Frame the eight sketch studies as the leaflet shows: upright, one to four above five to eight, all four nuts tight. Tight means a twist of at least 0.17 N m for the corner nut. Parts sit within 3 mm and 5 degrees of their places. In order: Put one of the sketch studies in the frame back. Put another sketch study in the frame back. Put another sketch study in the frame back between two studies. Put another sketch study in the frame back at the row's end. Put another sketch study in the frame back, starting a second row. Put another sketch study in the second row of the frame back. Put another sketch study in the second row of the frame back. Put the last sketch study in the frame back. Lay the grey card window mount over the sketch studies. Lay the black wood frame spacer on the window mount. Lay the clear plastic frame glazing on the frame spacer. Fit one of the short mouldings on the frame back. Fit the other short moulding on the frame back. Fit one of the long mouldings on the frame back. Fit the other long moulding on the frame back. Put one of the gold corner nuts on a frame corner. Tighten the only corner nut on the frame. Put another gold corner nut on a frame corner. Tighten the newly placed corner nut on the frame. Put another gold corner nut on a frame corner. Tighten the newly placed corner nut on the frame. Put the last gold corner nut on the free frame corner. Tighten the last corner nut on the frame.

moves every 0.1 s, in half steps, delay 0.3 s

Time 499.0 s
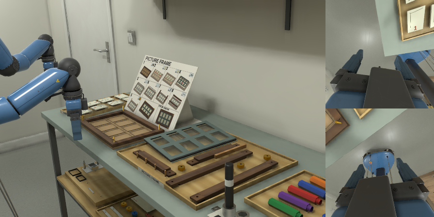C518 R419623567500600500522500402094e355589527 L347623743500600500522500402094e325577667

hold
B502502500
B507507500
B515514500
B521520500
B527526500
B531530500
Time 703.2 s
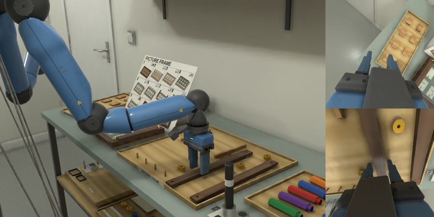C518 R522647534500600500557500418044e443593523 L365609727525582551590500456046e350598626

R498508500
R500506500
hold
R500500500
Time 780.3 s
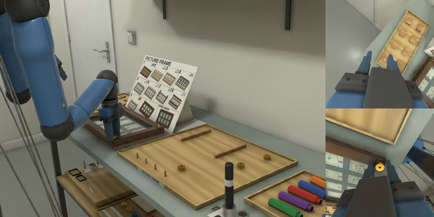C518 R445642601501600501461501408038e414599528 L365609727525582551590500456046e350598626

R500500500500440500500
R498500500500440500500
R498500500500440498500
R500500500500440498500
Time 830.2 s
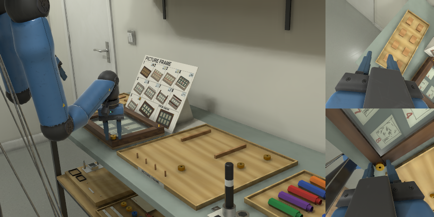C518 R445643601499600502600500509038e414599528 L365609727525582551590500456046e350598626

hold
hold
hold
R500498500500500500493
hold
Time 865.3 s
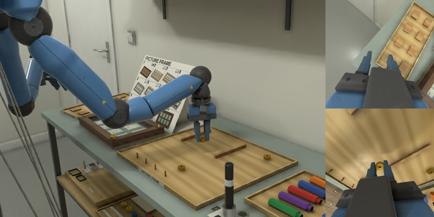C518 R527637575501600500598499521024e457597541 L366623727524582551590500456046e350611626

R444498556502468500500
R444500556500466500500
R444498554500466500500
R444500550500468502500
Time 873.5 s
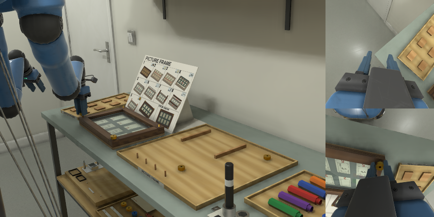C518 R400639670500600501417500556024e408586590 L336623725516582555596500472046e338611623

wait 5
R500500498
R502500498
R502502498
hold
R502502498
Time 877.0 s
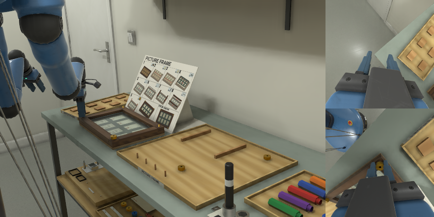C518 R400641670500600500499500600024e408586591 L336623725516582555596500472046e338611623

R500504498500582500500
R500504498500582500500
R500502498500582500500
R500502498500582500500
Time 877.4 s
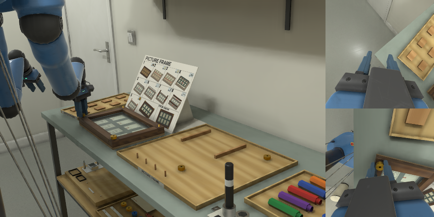C518 R400641670501600500559499581024e408586591 L336623725516582555596500472046e338611623

R500504498500582500500
R500504498500582500500
R500502498502582500500
R500502498502582500500
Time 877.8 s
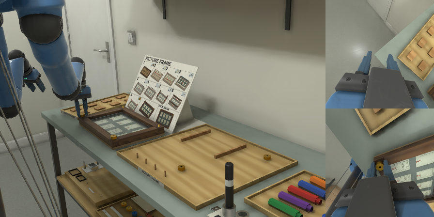C518 R400641670501600500595499530024e408586591 L336623725516582555596500472046e338611623

R500502498500582500500
R500504498500582502500
R500502498500582502500
R500502498500582500500
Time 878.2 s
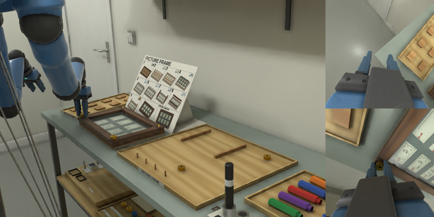C518 R401641670501600500595499467024e408586591 L336623725516582555596500472046e338611623

R498504498500582500500
R498504498500582500500
R498502498500582500500
R498502498500582500500
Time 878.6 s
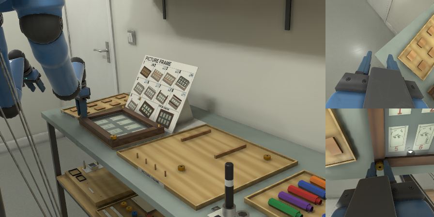C518 R401641670501600500557499418024e408586591 L336623725516582555596500472046e338611623

R498502498500582500500
R498502498502582500500
R498502500502582500500
R498502500500582500500
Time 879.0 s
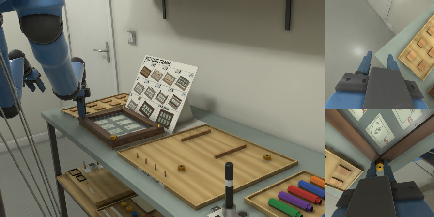C518 R401641670501600499497499400024e408586591 L336623725516582555596500472046e338611623

R498502500500582502500
R498502500502578500500
R498502500502564500500
R498502500500546500500
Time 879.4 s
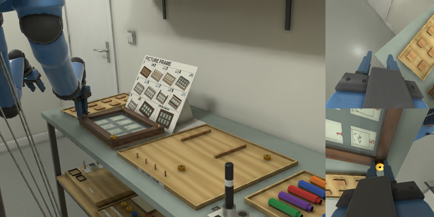C518 R401641670500600499438500421024e408586591 L336622725516582555596500472046e338611623

R498502500500524500500
hold
hold
R500500500500500500500
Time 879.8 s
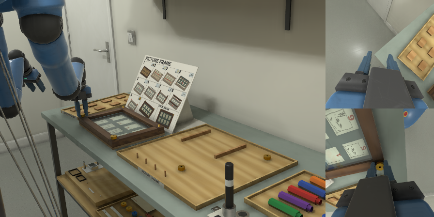C518 R400641670500600500411500455024e408586591 L336622725516582555596500472046e338611623

hold
hold
hold
R500500500500500500514
R500500500500500500509
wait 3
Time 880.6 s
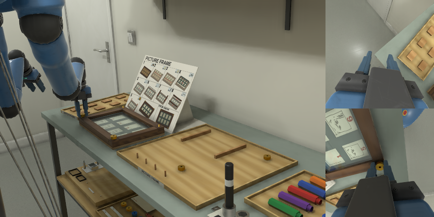C518 R400641670500600500410500456024e408586591 L336623725516582555596500472046e338611623

hold
R500500500500498500500
R500500500500484500500
R500502500500468500500
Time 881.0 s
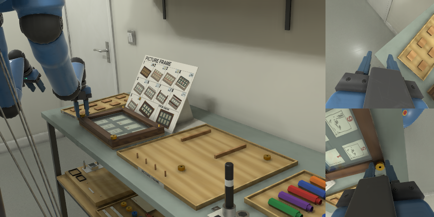C518 R400641670500600500410500456033e408586591 L336623725516582555596500472046e338611623

R498502500500442500500
R498500498500416500500
R500498500500404500500
R500500500500400500500
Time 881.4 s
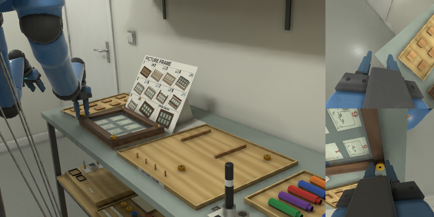C518 R401642670500600500420500440033e408586591 L336623725516582555596500472046e338611623

R500500500500400500500
R500498500498402500500
R500498500498402500500
R500498500500402500500
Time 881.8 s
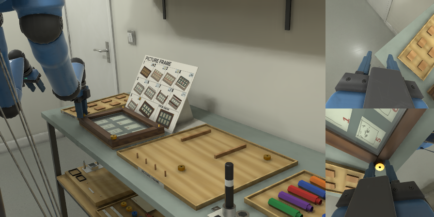C518 R400642670501600500481500402033e408586590 L336623725516582555596500472046e338611623

R500500498500402500500
R500500500500400500500
R500500500500400500500
R500500500500402500500
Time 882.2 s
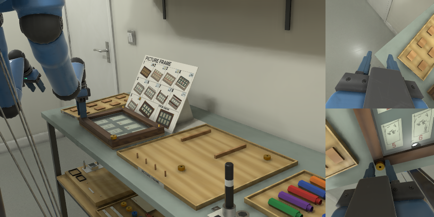C518 R400641670501600500554500416033e408586591 L336623725516582555596500472046e338611623

R500500498498402500500
R500498498498402500500
R500498500500402500500
R500500500500402500500
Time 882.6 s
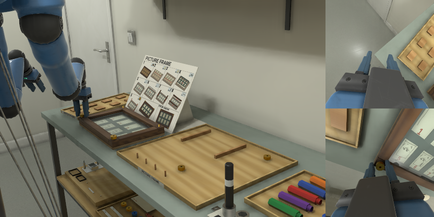C518 R400642670501600500597500476033e408586590 L336623725516582555596500472046e338611623

R500500500500402500500
R498498502500400500500
R500500500500400500500
R500500500500402500500
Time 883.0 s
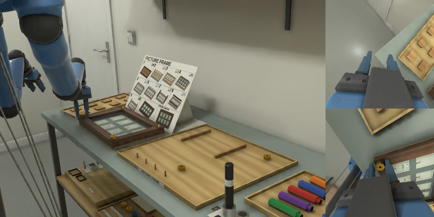C518 R400642670500600500587500550033e408586591 L336623725516582555596500472046e338611623

R500500500500402500500
R500500500500400500500
R500500498500400500500
R500500498500402500500
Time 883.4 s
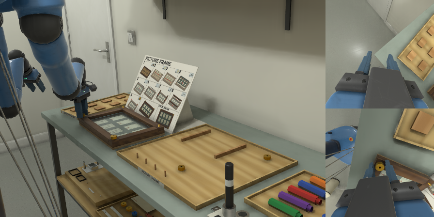C518 R400642670500600500528500596033e408586591 L336623725516582555596500472046e338611623

R500500498500402500500
R500500500500404500500
R502498500500426500500
R502498500500452500500
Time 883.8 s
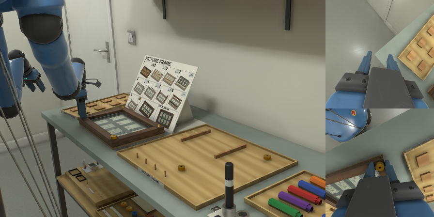C518 R400642670500600500454500589033e408586591 L336623725516582555596500472046e338611623

R500500498502476500500
hold
R500500500500500500500
R500500500500500500467
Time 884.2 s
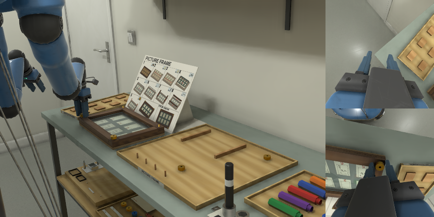C518 R400642670500600500417500556033e408586591 L336623725516582555596500472046e338611623

hold
hold
R500498500
hold
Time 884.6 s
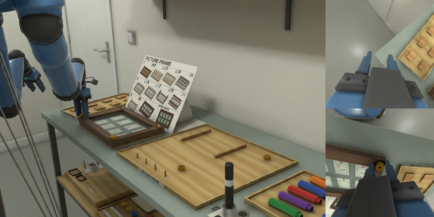C518 R400642670500600501417500555033e408586590 L336623725516582555596500472046e338611623

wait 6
R500496500
hold
hold
R500496500500522500500
R500496500500546500500
R500496500500568500500
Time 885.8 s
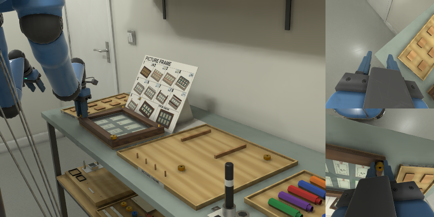C518 R400642670500600501417500555024e408586590 L336623725516582555596500472046e338611623

R500496500500586500500
R500496500500594500500
R500498500500598500500
R500496500500598500500
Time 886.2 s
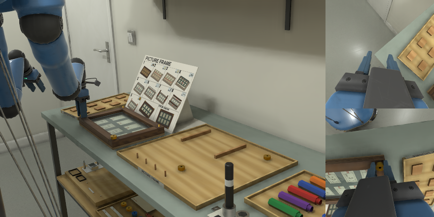C518 R400642670500600501446500584024e408586590 L336623725516582555596500472046e338611623

R500496500500596500500
R500496498500596500500
R500496498502596500500
R500496498500596500500
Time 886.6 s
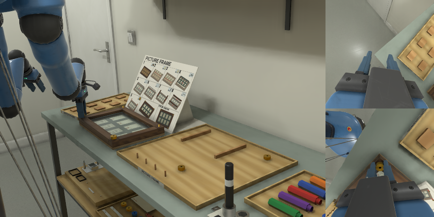C518 R400642670500600500517500599024e408586591 L336623725516582555596500472046e338611623

R500496498500598500500
R500496498502598500500
R500496498500598500500
R500496498500596500500
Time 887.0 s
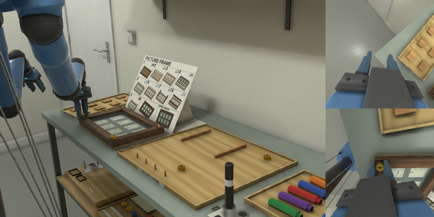C518 R400642670501600500579499561024e408586591 L336623725516582554596500472046e338611623

R500496498502596500500
R500496498500598500500
R500494498500596500500
R500494498502596500500
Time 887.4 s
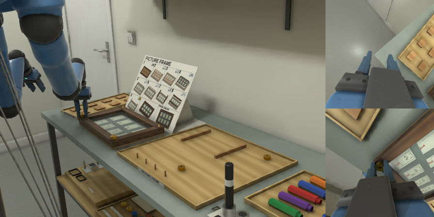C518 R401642670501600500600499491024e408586591 L336623725516582554596500472046e338611623

R500494498502598500500
R500494500500598500500
R500496500500596500500
R500496500502596500500
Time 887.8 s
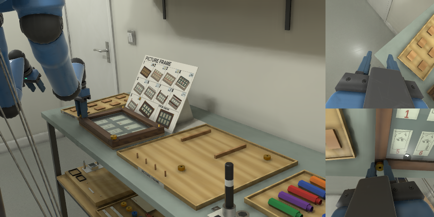C518 R401642670501600500567499425024e408586590 L336623725516582554596500472046e338611623

R500496500502598500500
R498496500502598500500
R498496500502596500500
R498496500502596500500
